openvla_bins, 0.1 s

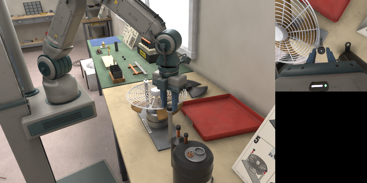R 112 49 754, 8 89 44, 70 26 -67, 34. Camera 560, -8 -89 -44

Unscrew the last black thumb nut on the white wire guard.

128 128 128 132 169 148 79
